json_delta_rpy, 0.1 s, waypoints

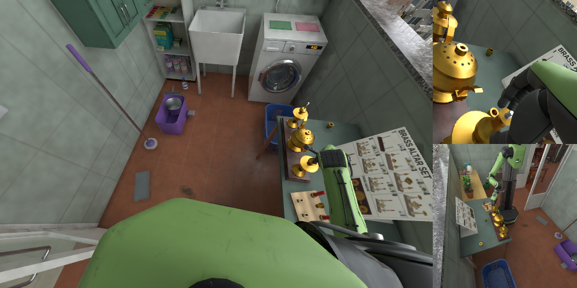R 462 -413 255, 6 -10 -99, 73 -67 11, 36, tips 15 20 124, 23 71 125, 6 71 125, -10 42 60. Base. Camera 114 12 888, 47 9 -88, 18 -98 0

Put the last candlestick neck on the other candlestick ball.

{"arm": {"position": {"x": -0.1, "y": -0.5, "z": 13.1}, "grip": 0.39, "thumb": {"thumb_x": 0.3, "thumb_y": 0.2, "thumb_z": 0.0}, "index": {"index_x": 0.1, "index_y": 2.0, "index_z": -0.1}, "middle": {"middle_x": 0.0, "middle_y": 2.1, "middle_z": 0.0}, "ring": {"ring_x": 0.0, "ring_y": -1.0, "ring_z": 5.4}}}
